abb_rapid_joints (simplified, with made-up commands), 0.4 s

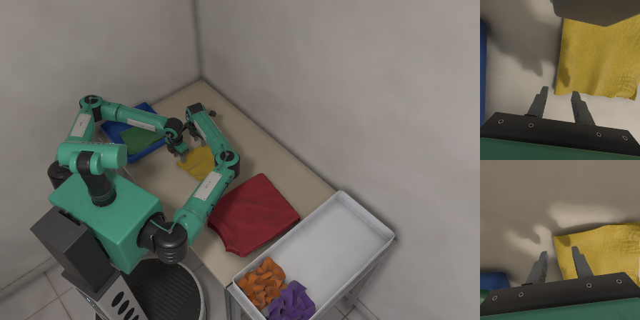R joints 84 -3 -94 56 -94 84 71, 673 100 48, 0 -1 -100, -19 -98 1, 42. L joints 84 36 -94 108 -97 84 -118, 537 121 53, 1 -1 -100, -18 -98 1, 42. Torso joints 601. Base. Camera -299 -758 1543, 52 33 -79, 54 -84 0
T_ROB_R: MoveAbsJ [84.2,-3.1,-93.6,56.5,-93.5,84.1,70.9], v10, fine, tool0;
T_ROB_R: g_MoveTo 41.9;
T_ROB_L: MoveAbsJ [84.1,35.7,-94.4,108.3,-97.5,83.6,-117.5], v10, fine, tool0;
T_ROB_L: g_MoveTo 41.8;
Set_torso [600.5];
Set_base [0.0,0.0,0.0];

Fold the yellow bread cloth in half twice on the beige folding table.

T_ROB_R: MoveAbsJ [84.0,-3.2,-93.7,56.2,-93.6,84.0,70.7], v10, fine, tool0;
T_ROB_L: MoveAbsJ [84.0,35.7,-94.4,108.0,-97.6,83.5,-117.6], v10, fine, tool0;
